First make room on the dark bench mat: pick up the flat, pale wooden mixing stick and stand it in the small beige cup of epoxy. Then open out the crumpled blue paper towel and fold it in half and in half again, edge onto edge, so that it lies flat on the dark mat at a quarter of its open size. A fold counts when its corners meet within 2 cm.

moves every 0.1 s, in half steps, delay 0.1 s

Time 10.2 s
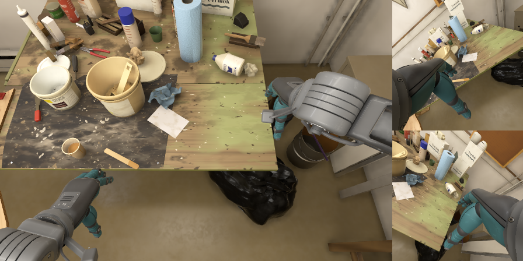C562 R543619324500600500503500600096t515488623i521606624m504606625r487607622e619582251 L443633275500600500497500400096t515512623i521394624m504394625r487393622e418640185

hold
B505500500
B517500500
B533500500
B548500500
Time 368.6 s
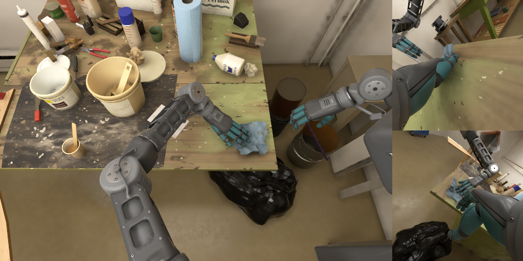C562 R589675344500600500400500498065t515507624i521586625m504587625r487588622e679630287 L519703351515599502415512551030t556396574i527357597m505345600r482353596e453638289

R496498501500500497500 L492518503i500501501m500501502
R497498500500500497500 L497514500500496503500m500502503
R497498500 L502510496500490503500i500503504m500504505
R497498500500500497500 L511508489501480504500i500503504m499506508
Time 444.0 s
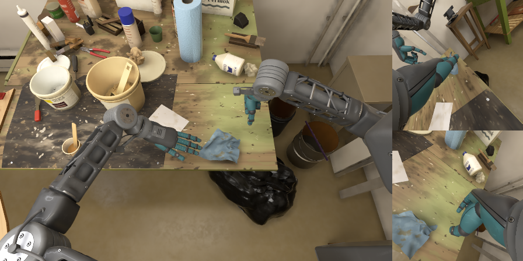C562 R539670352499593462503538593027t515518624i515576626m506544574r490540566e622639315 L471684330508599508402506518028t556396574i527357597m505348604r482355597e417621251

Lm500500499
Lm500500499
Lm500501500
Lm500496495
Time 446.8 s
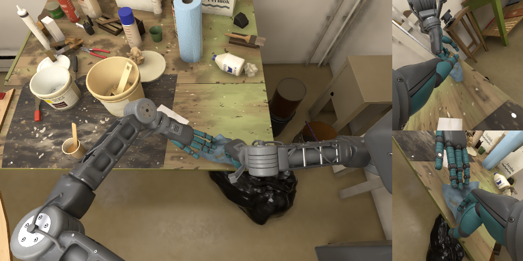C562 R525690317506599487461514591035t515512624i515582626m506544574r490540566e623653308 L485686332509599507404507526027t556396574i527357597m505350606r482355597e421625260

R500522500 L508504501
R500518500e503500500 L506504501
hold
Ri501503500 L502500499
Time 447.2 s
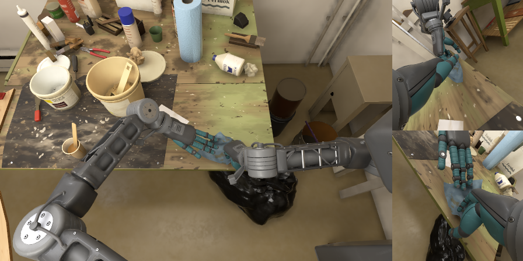C562 R525692318505599489461512591034t515512624i514579625m506544574r490540566e623653307 L486686333509599507404507526027t556396574i527357597m505350606r482355597e422626260

Ri501504500
Ri501505500
hold
Ri501506501
hold
Ri501506501
Ri501507501 L499500496
hold
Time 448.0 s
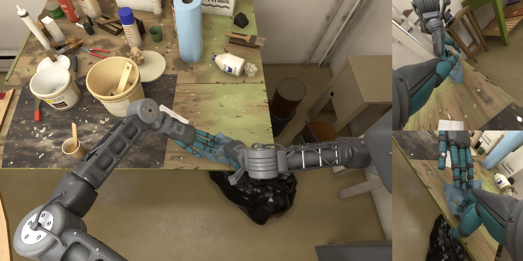C562 R525692318504599489461512591034t515512624i515580625m506544574r490540566e623653308 L486686333509599507404507526027t556396574i527357597m505350606r482355597e422626260

Ri501508501
hold
Ri501508501
Ri501509501 L501502504
L504504512
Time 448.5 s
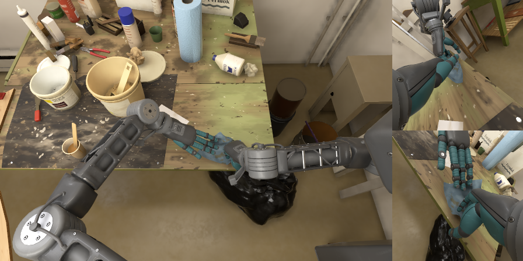C562 R525692318504599489461512591034t515512624i515580625m506544574r490540566e623653308 L486686332509599507404507526027t556396574i527357597m505350606r482355597e422626260

L510508520500500497500
Ri501510500 L512510526
L512514529e518506529
Ri501511500 L511516530499502498500e519504531
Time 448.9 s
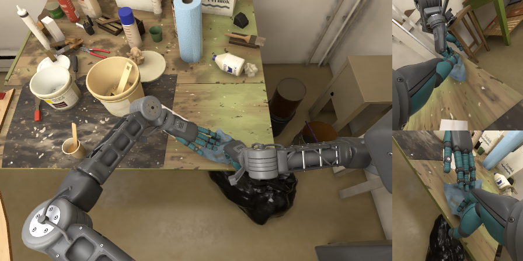C562 R525692318504599489461512591034t515512624i515580626m506544574r490540566e623653308 L489688337510599507404508526027t556396574i527357597m505350606r482355597e424627263

L509518528
L508520527499500498500
Ri501512499 L507518522500500497500
L506520521500500497500
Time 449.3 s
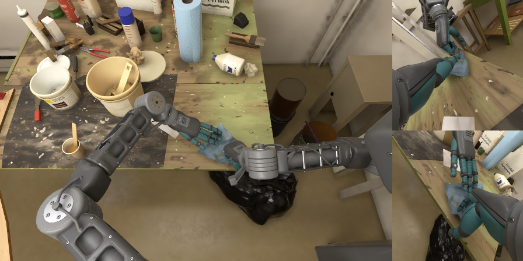C562 R525692318504599489461512591035t515512624i515580626m506544574r490540566e623653308 L491691342511599506404509526027t556396574i527357597m505350606r482355597e428629269

L505522519
L504524518499500498500
L502524516
Ri501512500 L501524514500500497500
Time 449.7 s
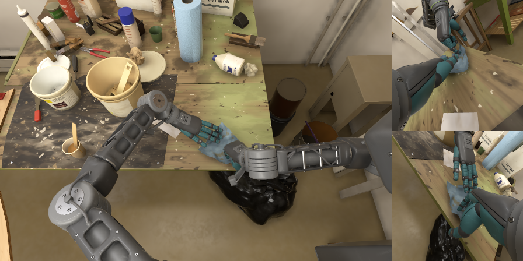C562 R525692318504599489461512591035t515512624i515581625m506544574r490540566e623653308 L492696347513599505404512527027t556396574i527357597m505350606r482355597e432632274

L500526513500500497500
L499526511
L497524510499500498500
L496520511m500501500
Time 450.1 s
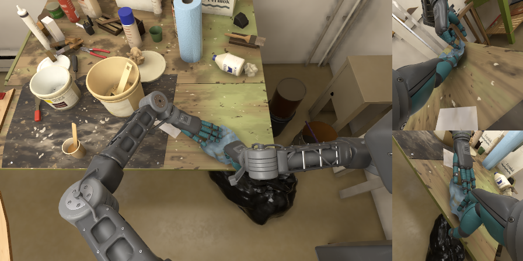C562 R525692318505599489461512591035t515512624i515581625m506544574r490540566e623653308 L492701349515599505405513527027t556396574i527357597m505350606r482355597e434634275

L495520509m499497495
Ri501512501 L495520509m498500499
L493520508m497498497
L495518509m497500499
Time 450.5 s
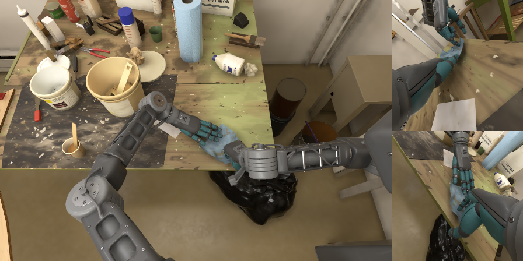C562 R525692318504599489461512591035t515512624i515581625m506544574r490540566e623653308 L492704351517598505405515527030t556396574i527356596m507345600r482355597e437636277

L495516506m496503502
Ri502513500 Li499503503m496504503
Li499504504m495504503
L496510501i499505505m495504503
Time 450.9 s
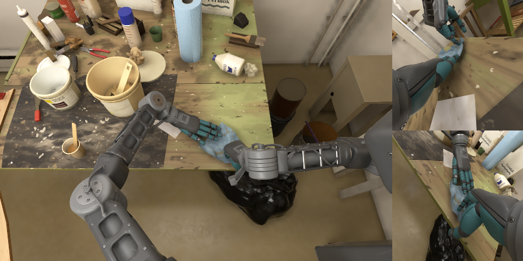C562 R525692318504599489461512591036t515512624i515582626m506544574r490540566e623653308 L492705352519598504405517528032t556396574i527354593m507343598r482355597e438637278

Ri501512499 Li500505506m494504502
Li500505506r501500501
Li500506507m495502500
Li499507508m498505503
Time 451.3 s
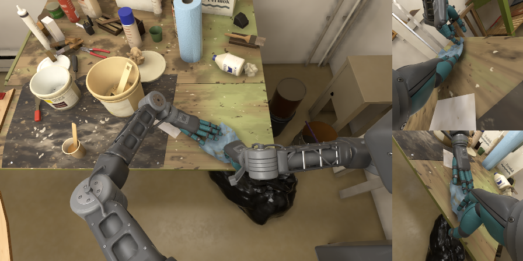C562 R525692318504599489461511591036t515512624i516583626m506544574r490540566e623653308 L491705352518598504405516527032t556396574i527354593m502344597r482354597e438637278

Ri500511499 Li499508509m499502503r500500499
Li499509510m500503504
R502512499i500510499 Li499509510m501502504
R502508499 Li499509511m502503504
R502502499 Li499510511m502503504r499499498
R502498499i500508500 Li498510511m503503504
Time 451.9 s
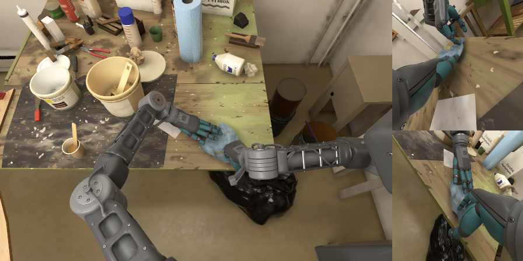C562 R525692317505599489461512591037t515512624i515584625m506544574r490540566e623653308 L491705352518598504405517527031t556396574i527354594m501345598r483355598e438637278

R503492500496500498500 Li498509510m503503505r499499497
R502486499i500500501 Li498510511m503503505r499499497
R503480500i500494501 Lm504503505r499498495
R504478499i500491500 L497512492502494509500i498511511m504503504r499496493
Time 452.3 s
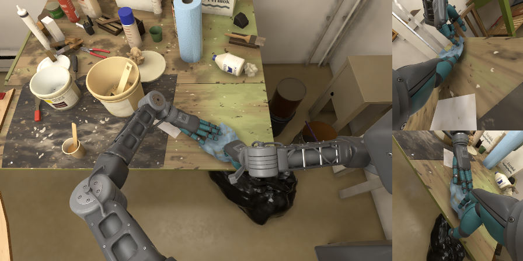C562 R525691317505599487461514591041t515512624i515592625m506544574r490540566e623652308 L491704352519598504405517527031t556396574i528355595m502345600r482356599e438637278

R504476499 L495512484502484509500i497511511m504504505r500497495
R503476498i500496500 L493514475502474509500r500500501e461488460
R503476498 L494516469500466510500m503505505r501502504
R507474499 L496516465500462510500
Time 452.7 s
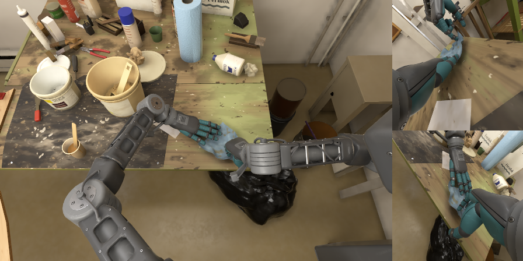C562 R526686317505599487461514591036t515512624i515583625m506544574r490540566e623651309 L491704350518598506403517518030t556396574i528356596m504345600r482352593e434636274

R507474499 L500516462500462510500
R506474498 L504518459500462510500i496510510m503505506r500501501
R506476498 L508518458500462510500
R508476501t500502500i500498500 L511518459500462510500i497510510m503505506
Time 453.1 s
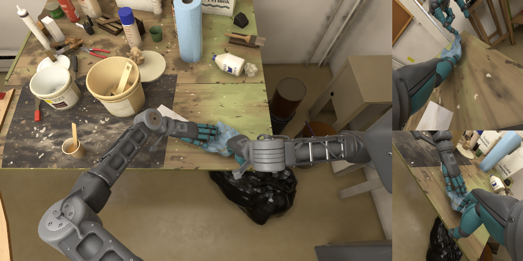C562 R527681317505599487461514591036t515512624i515582626m506544574r490540566e623649310 L490704344515598509402516493030t556396574i527356597m504346601r483355597e426634263

R512480506499502498500t500506500i500493500m500500498r500500498 L514518459500462510500
R517482512497504500500t501501500i500498500m500500501r500500499 L518516461499464508500m503506506
R522486518496506498500i500501500m500500501r500500501 L519512465496470508500
R527490522496508498500t500498500r500500501 L519502475496478508500i499510509e492478493
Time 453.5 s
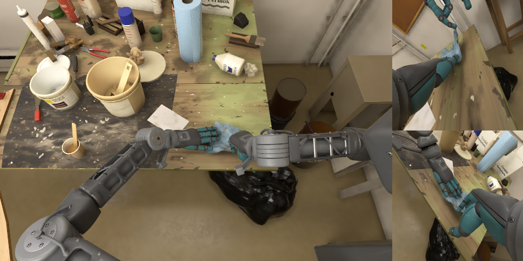C562 R529676319505599486463515591031t515515624i515578626m506544574r490540565e625647311 L493704337512598514408516465029t556396574i525357598m504347602r483355598e420630252

R527492525495510496500 L517492486i500509508
R528492526493510498500i500499500 L514480495i501507507
R528490526494510499500i500499500 L508472497496500508500i502504504m502501502
R527490528494510499500t500501500 L500462497496500508500i503501501m499498498
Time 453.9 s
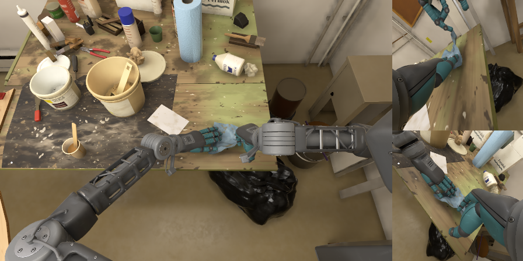C562 R535674324506598481469519593033t515514624i515580626m506544574r490540566e628646311 L496701335509599514410514459023t556396574i524365605m507351607r483355598e419627252

R525490526494510499500e518488504 L494458495498500507500i502494494m498496496
R524490527496510498500i500499500 L486456495498504507500i501492492
R525490526496508498500 L475458497498510504500i500493493m499498497
R527490528493508498500t500503500i500497500 L463454498498516504500m499499499
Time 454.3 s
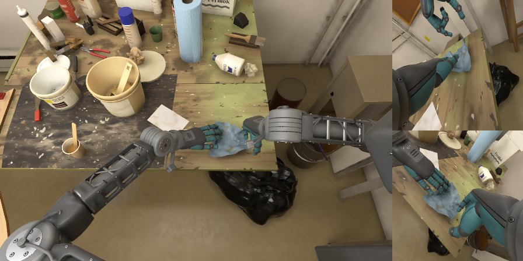C562 R539672328505597478475522594032t515515624i515579626m506544574r490540566e631644311 L494694334505599512409509459027t556396574i527360600m505348603r483355598e418624251

R527490528493510498500t500507499i500493499m500500498r500500498 L453454498498520504500
R527490528496510498500t500502500i500498500m500500499r500499500 L446456499498522501500
R525490526496510498500t500499500i500501500m499500500r500500501 L440466498498526501500
R527490528494510499500m500500501r500500501 L435480492500528500500
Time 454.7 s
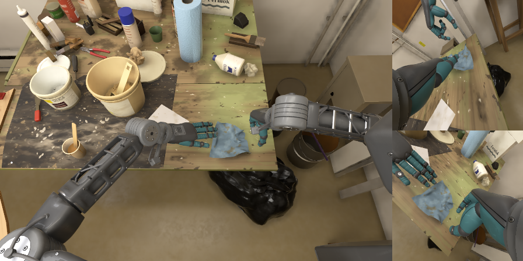C562 R545670334505596474481526595025t515519624i515574625m506544573r490540565e634643311 L486684334504599511405507471029t556396574i527357597m504346602r483355598e416621248

R527490528494510499500t500499500 L427498488499532498500
R524492524496508498500 L425514485499532498500e498496494
R520494520496506498500 L437518488499528498500
R514496515496504498500 L457514493500518500500
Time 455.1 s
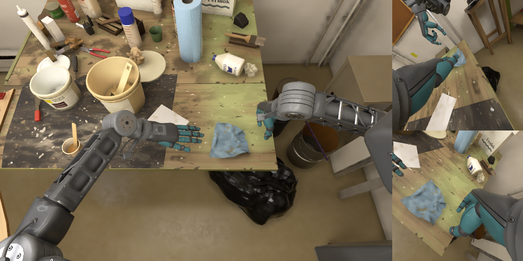C562 R550667339503595470488530595028t515517624i515577625m506544574r490540566e637641311 L470683331508599510401508494029t556396574i526357597m504347602r483355598e416620246

R508498507 L479508496498510501500
hold
L500500500500500500500
hold
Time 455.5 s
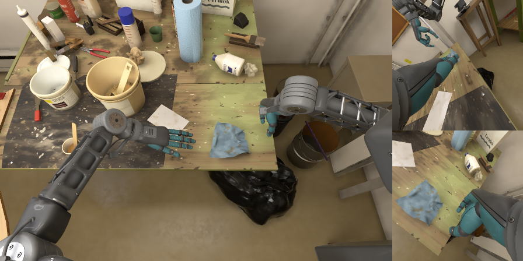C562 R552667340504595469489532594028t515517624i515577625m506544574r490540566e637641311 L466684331508599509400508501029t556396574i526357597m504347602r483355598e416620247

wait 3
R498500501
R500500503 L501502502
R500498503
hold
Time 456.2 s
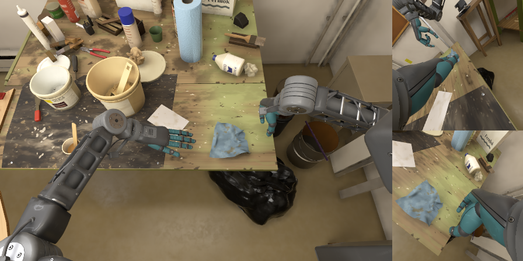C562 R551667340504595469489531594028t515517624i515577625m506544574r490540566e637641311 L466685331509599509400509500029t556396574i526357597m504347602r483355598e416620247

hold
hold
R495502504500502500500 L524504502500504500500
R492502506 L554508504500508500500
R489502511500504500500 L586514506500512500500
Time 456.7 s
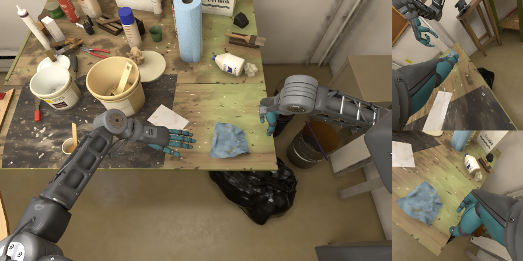C562 R551667341503595469489531594028t515517624i515577625m506544574r490540566e637641311 L467685331509599509400509501029t556396574i526357597m504347602r483355598e416620247

R487500513500504500500 L596518506500512500500
R484500512500504500500 L588524505500510500500e520516545
R483502511498504501500 L566530504500508500500
R484502512497504500500 L542536505500506497500
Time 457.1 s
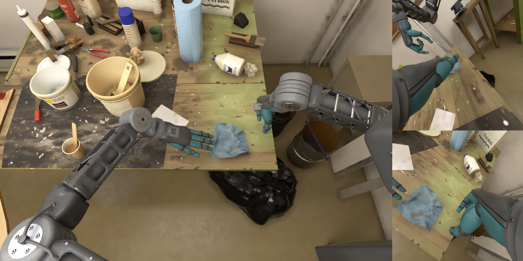C562 R549667343503595469492532595028t515517624i515577625m506544574r490540566e634641312 L485689332509599508401509509029t556396574i526357597m504347602r483355598e419624255

R484502512497504500500 L524542504
R484500512500504500500 L511540504499500496500
R484502512500506500500 L504534505
R484502512 L499530506500500497500
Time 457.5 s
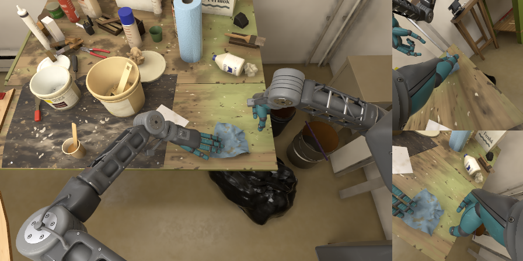C562 R545667346502594467494533594028t515517624i515577625m506544574r490540566e630640313 L491696333511599507401510511029t556396574i526357597m504347602r483355598e422628260

R484502512500504500500 L495530504
R484502512500504500500 L491530502
R484500512498504501500 L488530501
R484500512498504501500 L484530502
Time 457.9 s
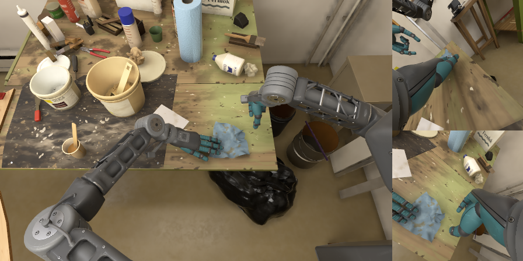C562 R542668348501594467498533594028t515517624i515577625m506544574r490540566e626640314 L491702334512599507401512511029t556396574i526357597m504346602r483355598e423631260

R484502512500506500500 L483534501
R484502512 L486530498m500504505
R484502512499504498500 L488524497i500506507m500505506
R485500509497504500500 Li500507509m500507510
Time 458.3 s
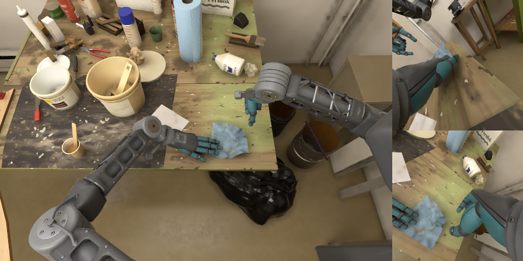C562 R539668351500594466501534594028t515517624i515577625m506544574r490540566e622639315 L489706334516598508402515512035t556396574i527351589m504340593r483352594e424633260

R488502507 Li500508511m501509512r500504505
Li500510513m501510513r500505506
Lm501511513r500506507
R499498498 L492518496i501509511m501511513r499506507
